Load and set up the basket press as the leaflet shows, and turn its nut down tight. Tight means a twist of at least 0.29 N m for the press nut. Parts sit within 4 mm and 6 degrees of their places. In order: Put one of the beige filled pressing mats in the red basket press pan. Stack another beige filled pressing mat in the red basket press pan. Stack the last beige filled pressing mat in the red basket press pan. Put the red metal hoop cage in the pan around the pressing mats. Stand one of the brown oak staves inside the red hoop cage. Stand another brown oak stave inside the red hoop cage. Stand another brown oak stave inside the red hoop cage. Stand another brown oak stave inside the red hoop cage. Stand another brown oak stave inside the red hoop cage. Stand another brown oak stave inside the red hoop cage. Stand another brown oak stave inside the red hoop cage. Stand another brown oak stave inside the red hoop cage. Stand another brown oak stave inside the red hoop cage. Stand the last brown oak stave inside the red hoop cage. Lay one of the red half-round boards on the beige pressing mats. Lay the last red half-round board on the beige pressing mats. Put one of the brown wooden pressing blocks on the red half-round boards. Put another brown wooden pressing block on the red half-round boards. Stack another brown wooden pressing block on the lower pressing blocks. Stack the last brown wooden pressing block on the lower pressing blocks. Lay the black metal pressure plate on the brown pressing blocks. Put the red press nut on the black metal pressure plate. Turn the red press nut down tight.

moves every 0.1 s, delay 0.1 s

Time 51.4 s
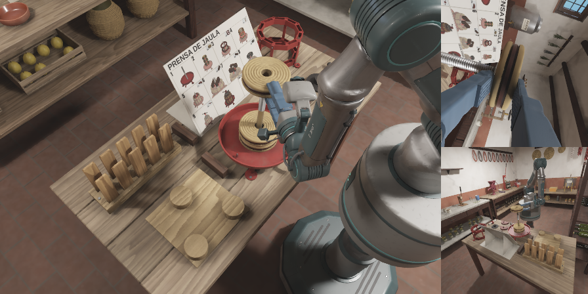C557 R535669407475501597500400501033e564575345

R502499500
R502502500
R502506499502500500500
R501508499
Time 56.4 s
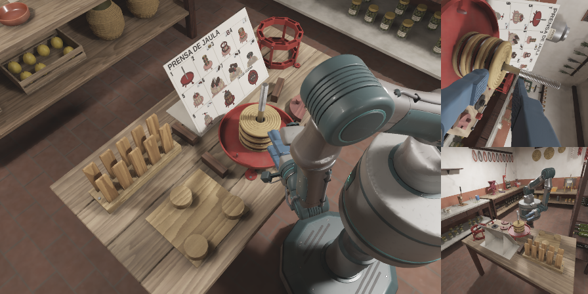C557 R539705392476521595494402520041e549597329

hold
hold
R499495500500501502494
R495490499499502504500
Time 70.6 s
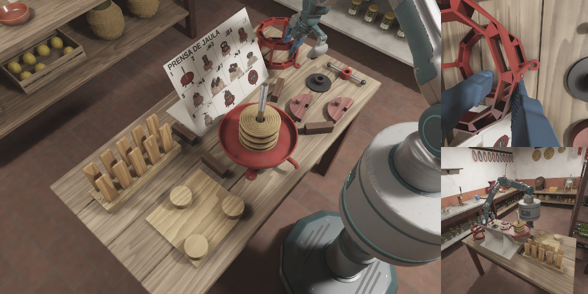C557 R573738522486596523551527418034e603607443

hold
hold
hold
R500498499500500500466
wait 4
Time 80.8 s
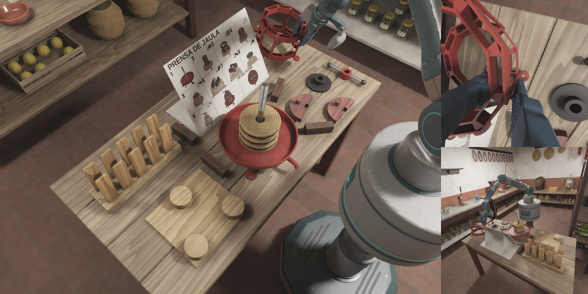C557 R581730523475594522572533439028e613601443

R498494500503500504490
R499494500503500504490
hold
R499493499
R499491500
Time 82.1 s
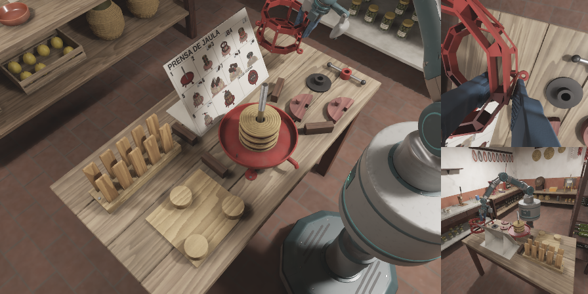C557 R582718523481597517573526436027e612595439

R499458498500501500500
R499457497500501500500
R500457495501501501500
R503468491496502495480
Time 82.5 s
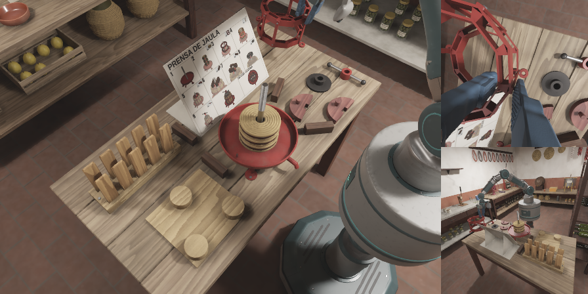C557 R581701523485598515573521435019e612588434

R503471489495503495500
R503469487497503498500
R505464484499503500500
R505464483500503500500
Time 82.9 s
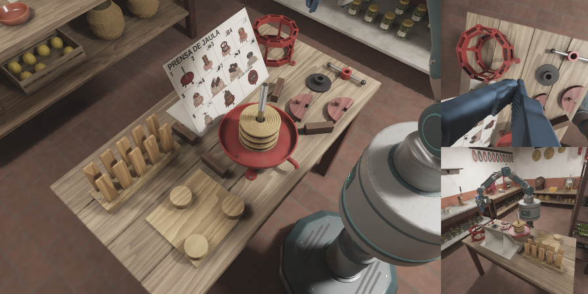C557 R582688519489599511571515432000e612582429

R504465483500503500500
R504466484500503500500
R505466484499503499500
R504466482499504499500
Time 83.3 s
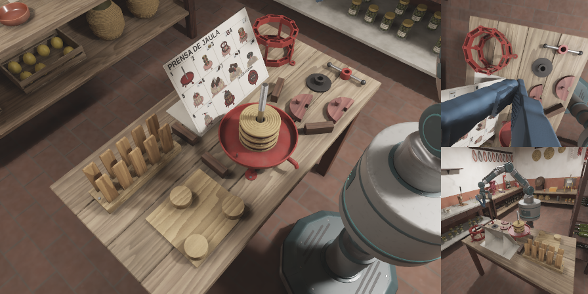C557 R584673513490599512568516429000e615572420

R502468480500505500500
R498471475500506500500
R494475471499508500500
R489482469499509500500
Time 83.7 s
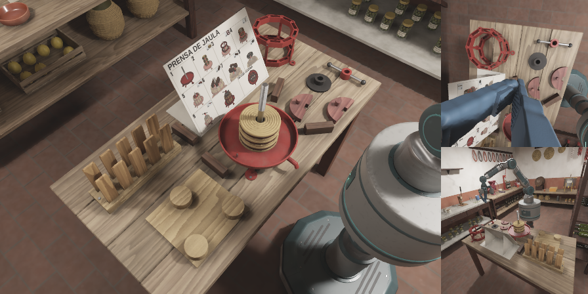C557 R585660504491599513563516424000e617565410

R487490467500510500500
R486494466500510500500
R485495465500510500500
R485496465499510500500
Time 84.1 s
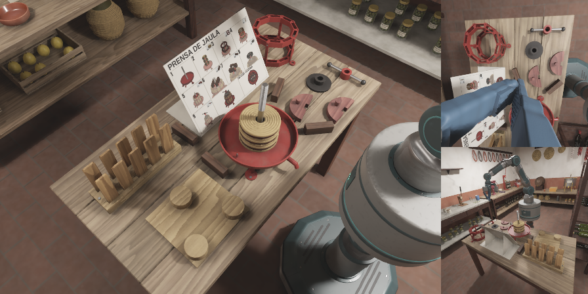C557 R580655491493599514551516415000e616558398

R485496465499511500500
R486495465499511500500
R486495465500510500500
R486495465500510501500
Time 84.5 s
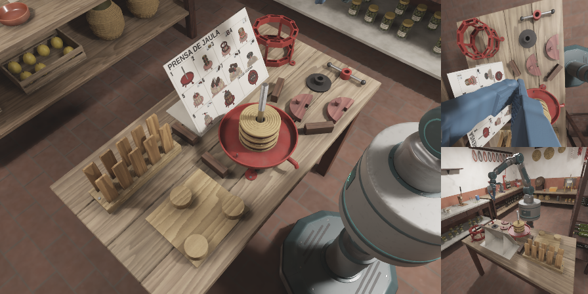C557 R574654477495599515537515408000e616554388

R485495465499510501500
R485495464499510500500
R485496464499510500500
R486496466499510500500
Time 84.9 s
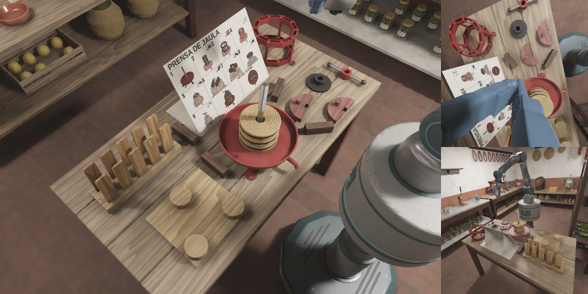C557 R568652462497599515522515404000e617551379

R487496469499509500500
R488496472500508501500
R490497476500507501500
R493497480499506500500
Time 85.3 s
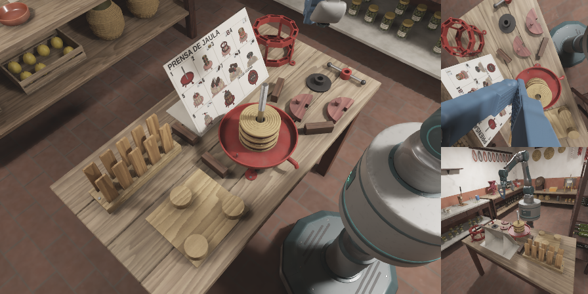C557 R562651449499599516509516402000e619550372

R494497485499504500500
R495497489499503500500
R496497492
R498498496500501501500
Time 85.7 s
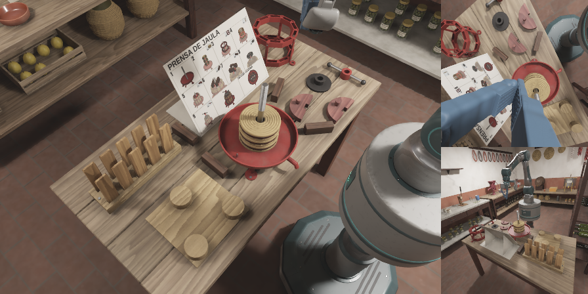C557 R559650443500599515502515401000e619549369

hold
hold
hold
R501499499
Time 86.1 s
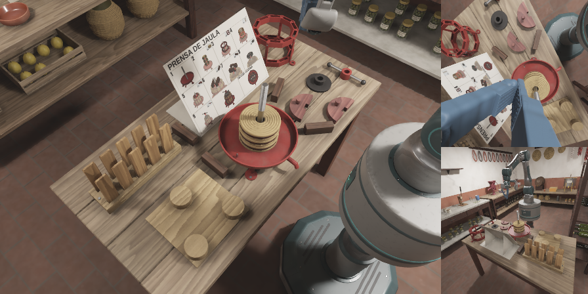C557 R558650442500599515501515401000e619549369

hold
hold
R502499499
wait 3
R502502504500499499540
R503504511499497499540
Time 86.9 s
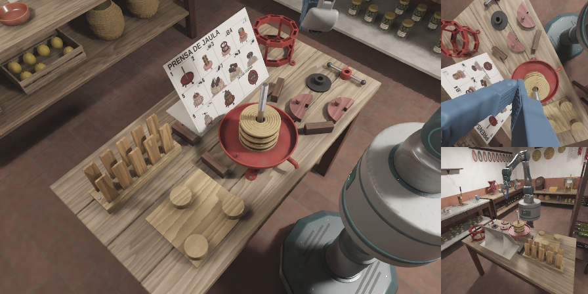C557 R558650442500599515501515401000e619549369

R506508521499494500540
R508512528498491500540
R511515536498488499534
R512517542498487499500
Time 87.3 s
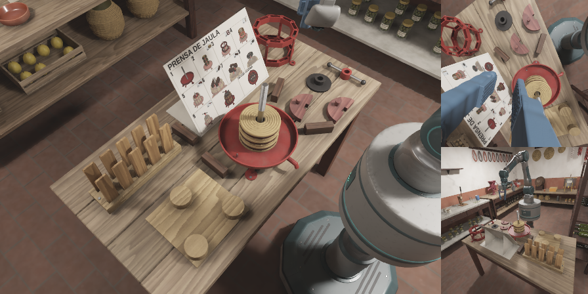C557 R560654450500599513509513401038e616551375

R513519546498486499500
R513520548498486499500
R512520548498486499500
R513520546498486499500
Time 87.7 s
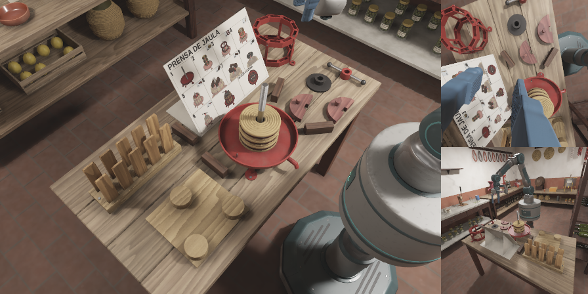C557 R565662470499600508529508405050e611556391

R513520544498486499500
R513520544499486499500
R512520545499486499500
R512520544499486499500
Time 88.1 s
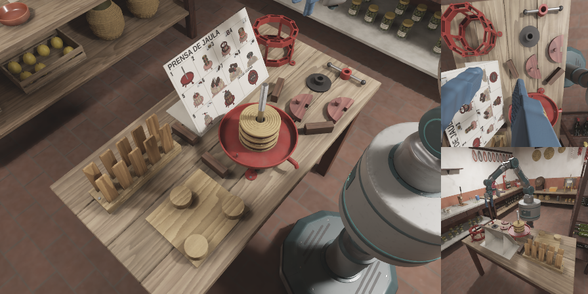C557 R570671490499600503549504413050e608566409

R511523543499487499500
R509527541499487499500
R507531538499489499500
R506535535500491500500
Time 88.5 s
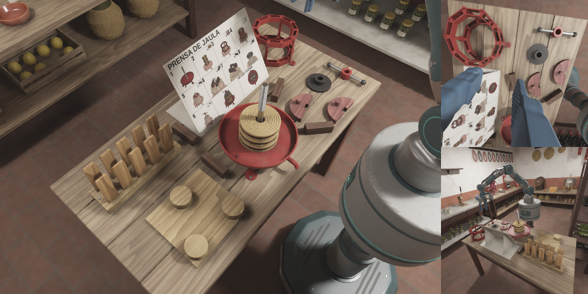C557 R575682509500600500565500424050e606581426

R504540530501492500500
R502544526502494500500
R501547520502496500500
R501548514501497500500
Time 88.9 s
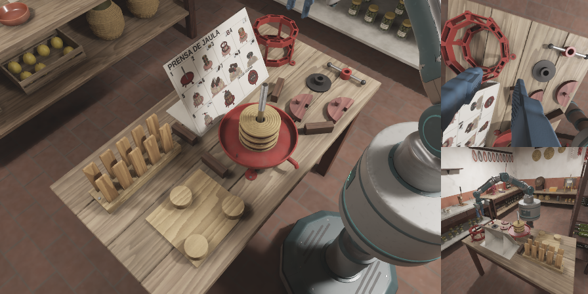C557 R577699523500600499574499433050e605599439

R501543507501498500500
R500536502
R499524498
R499516497
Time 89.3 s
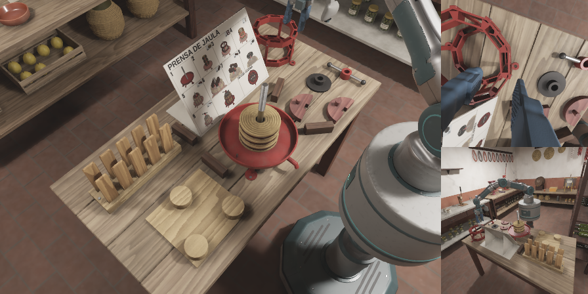C557 R577718527500600499576499435050e603612446

R500507498
hold
hold
hold
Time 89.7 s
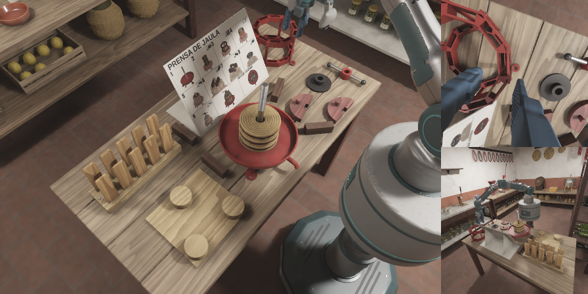C557 R577723527500600500576500435050e603614446

hold
hold
R499497499
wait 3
R501504498
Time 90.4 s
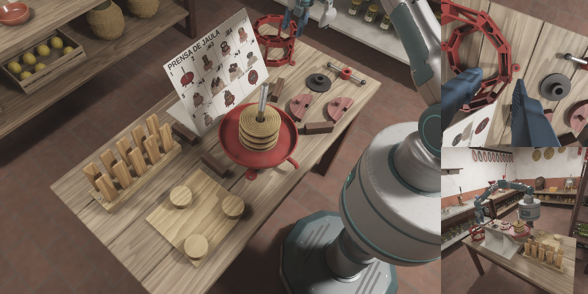C557 R577722527500600500576500435050e603614446

R501511498
R501518498
R500521499
R500524498
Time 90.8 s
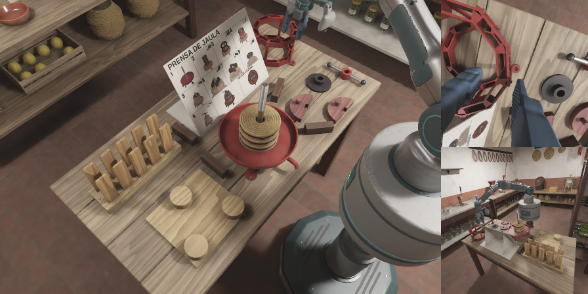C557 R577727527500600500576500435050e603617447

R500524499
R500523499
R500521499
R500517499
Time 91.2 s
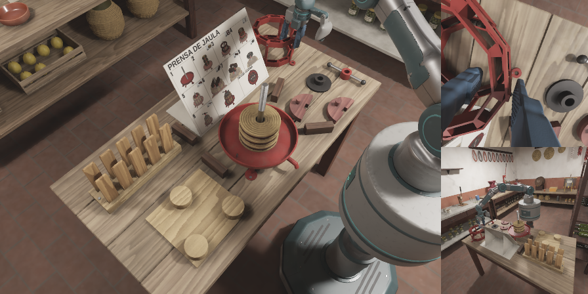C557 R577738527500600500576499435050e602624449

R500512499
R500507499
R499505499
R498505499
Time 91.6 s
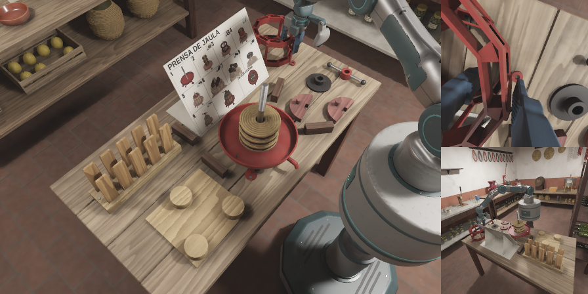C557 R577744527500600500576499435050e602629450

R498504500
R499502500
R500499499
hold
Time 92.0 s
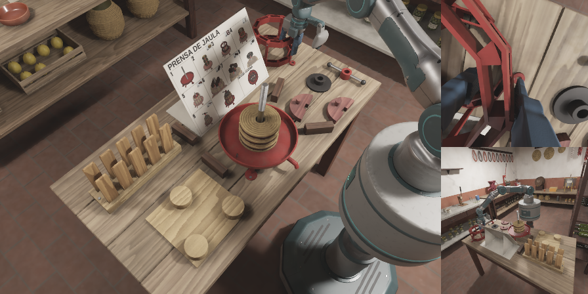C557 R576747528500600500576499435050e601632451

hold
R500498499500500500460
R500498499500500500460
R500499498500500500460
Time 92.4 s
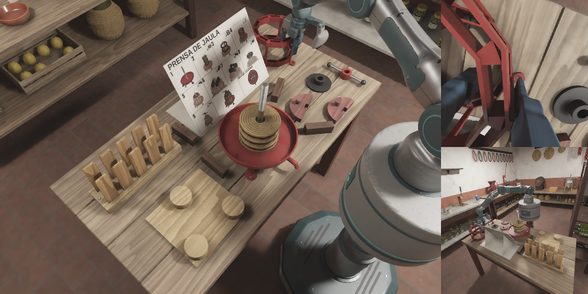C557 R576747528500600500576499435050e601632451

R501499498
R501498498501500500468
hold
hold
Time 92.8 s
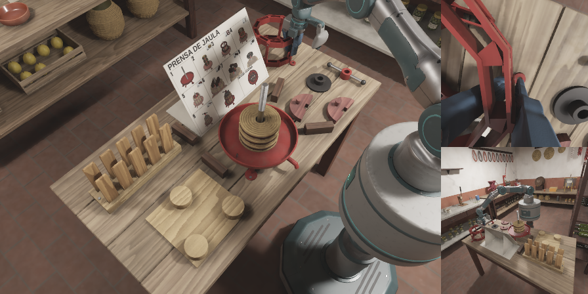C557 R576747528501600500576499435005e601632451

R500496499
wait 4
R500494499
hold
hold
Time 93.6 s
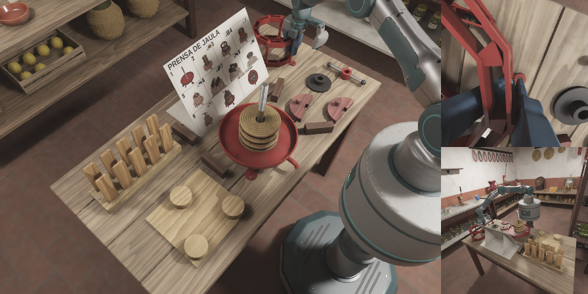C557 R576747528501600500576500435005e601631451

hold
hold
R501493499
R501490499
R500486499
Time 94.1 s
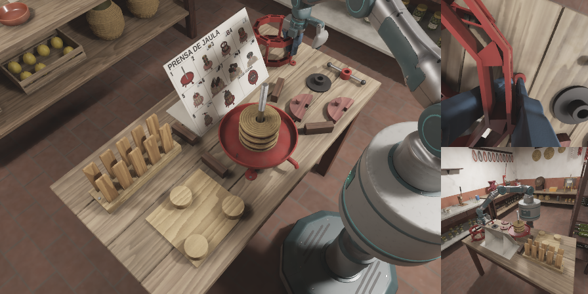C557 R576747528501600500576499435005e601631450

R499484499
R499481500
R499475500504500505500
R499476500
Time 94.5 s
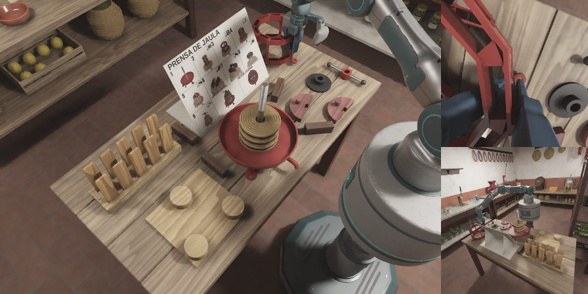C557 R576742527503600498576496435005e601629450

R499478501
R499483500
R499484501503500504500
R499485500
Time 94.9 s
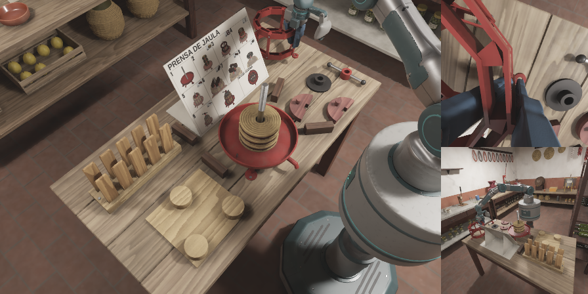C557 R576736527502600498576497435005e601624449

R499487500504500504500
R499491499
hold
hold
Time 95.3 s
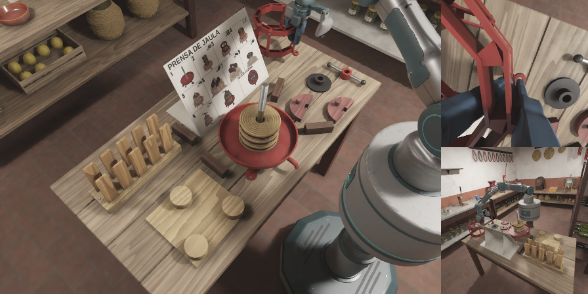C557 R576733527501600500576499435005e602621448

R499495500503500504500
R499494500
hold
hold
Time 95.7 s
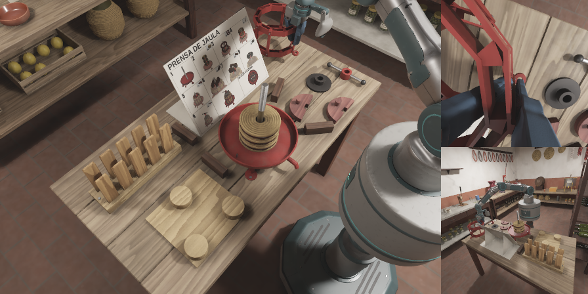C557 R576733527500600500576499435005e602620448

hold
R499496500
R498497500
hold
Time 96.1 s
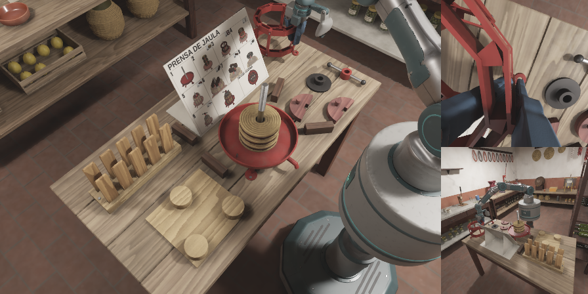C557 R576733527500600500576500435005e602621448

hold
hold
R500492500
R500489500
R500485500
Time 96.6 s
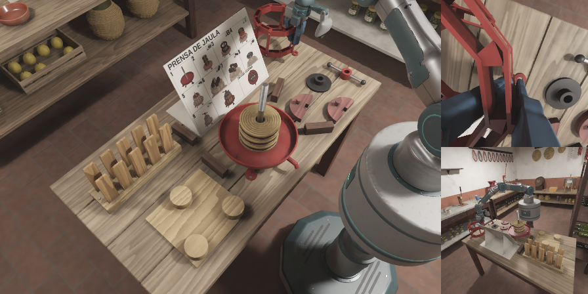C557 R576733527500600500576499435005e602621448

R500482498
R501479497
R502476496503501503500
R503472496
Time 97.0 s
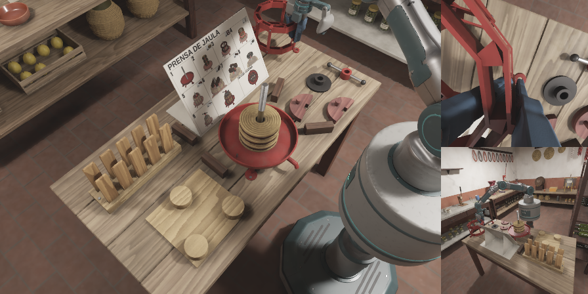C557 R576728527500600500576500435005e603617447

R503469495503501504500
R502466495
R502464495503501503500
R503462495503502503500
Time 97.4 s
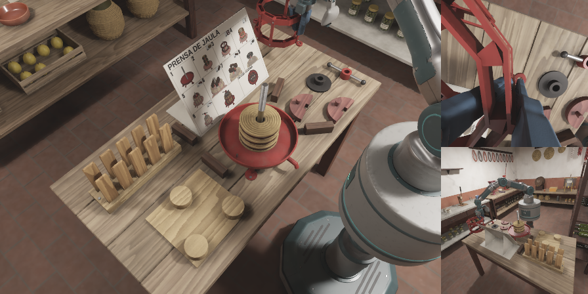C557 R578717525499600500575501434005e604608444

R503462493503502503500
R504462491503502503500
R504463489503502503500
R504462488503503503500
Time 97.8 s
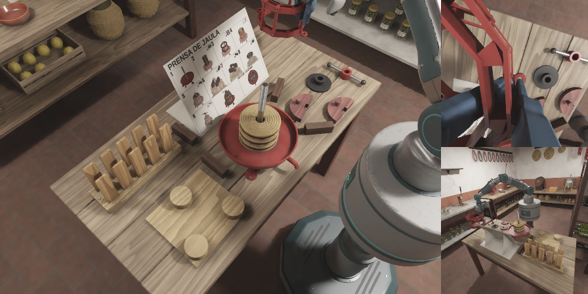C557 R579704523500600501574501432005e606598439

R504462487503503503500
R504462487503503503500
R504463487502502503500
R505463488502503503500
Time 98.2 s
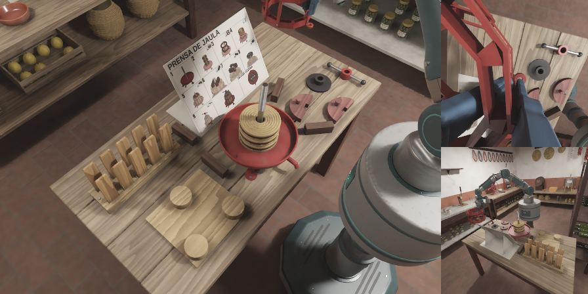C557 R582690517500600501571501429005e608587432

R505465487503503503500
R505464487503503503500
R504464485503503503500
R502467483503505503500
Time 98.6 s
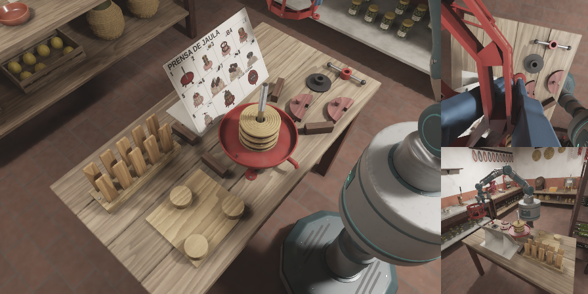C557 R584677512500600501568501426005e611579426

R498470478503506503500
R493476474503507503500
R489481471503507503500
R488486469502508502500
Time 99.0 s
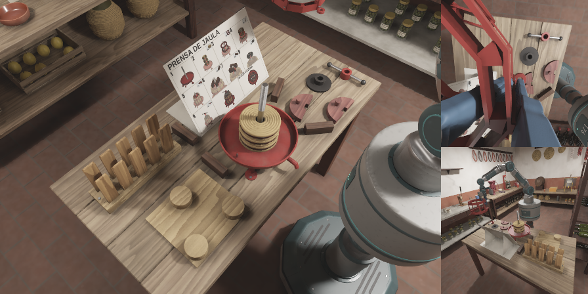C557 R583666504499600501560501420005e612570417

R487489468502509502500
R486491467503509503500
R487491467503509503500
R488490467503509503500
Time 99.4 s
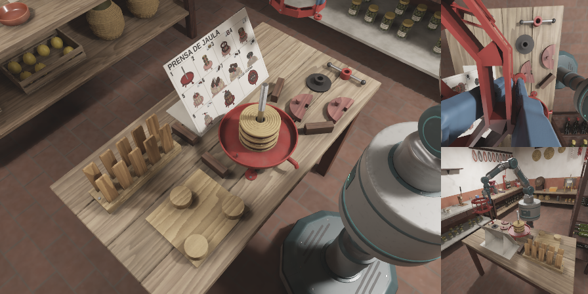C557 R578663490500600501549501413005e612564407

R489491468503509503500
R488491468503508502500
R486492468503509502500
R485492468503509502500
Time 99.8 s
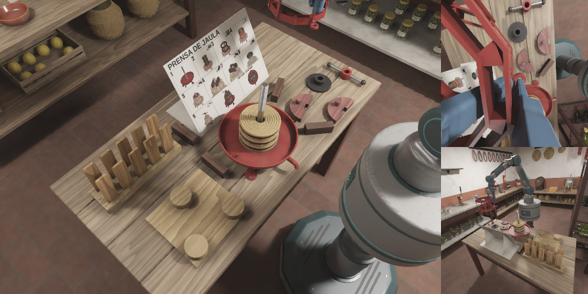C557 R573662476499600500535501406005e612559397

R487491468503509502500
R488491469503508502500
R488492470504508501500
R488492472504508501500
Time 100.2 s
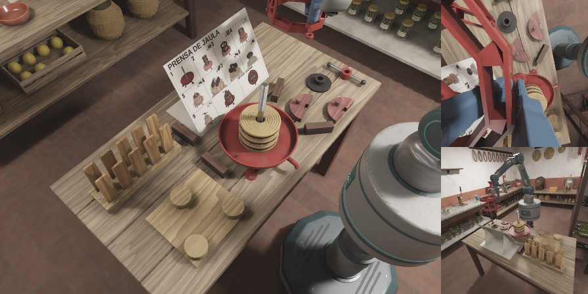C557 R568660463498600500522500402005e613555389

R488492474503507501500
R491492478503506501500
R493493481503505501500
R495494484504504501500
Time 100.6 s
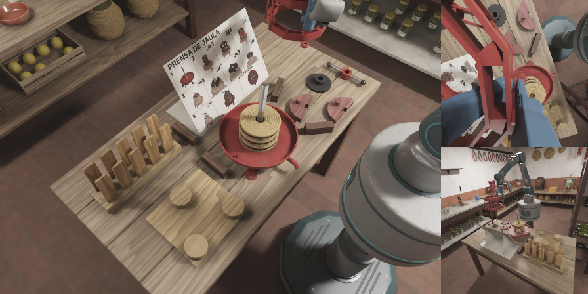C557 R563659452498600500510500401005e614553382

R495494487504503501500
R496494491504502501500
R498494494504502500500
R499494497504501500500
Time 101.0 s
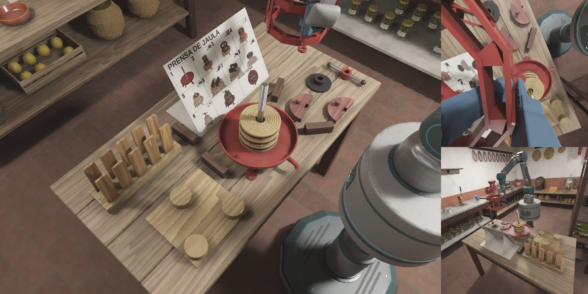C557 R561659447497600500505500400005e615552379

R500495498
R500495499505499499500
R501495500505500498500
R500494500505500499500
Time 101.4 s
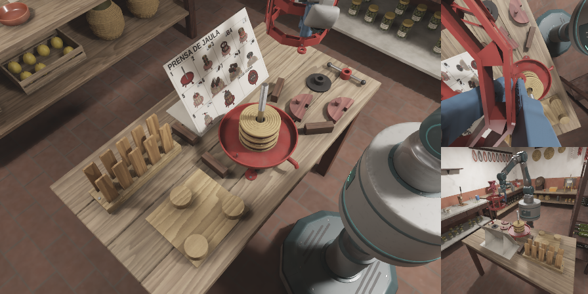C557 R560659446498600500504500400005e614552378

hold
R501495499
R499495498505501499500
R497495496505502499500
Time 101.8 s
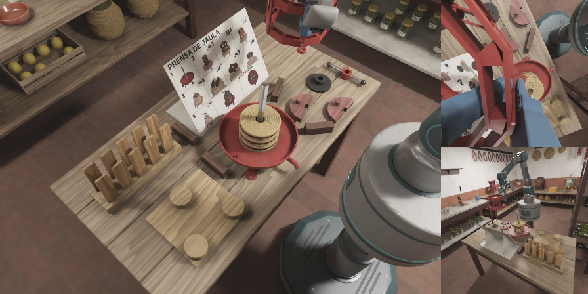C557 R560659446499600500504500400005e614552378

R494495493504502500500
R493495491504503501500
R491495488504505500500
R489496485504506500500
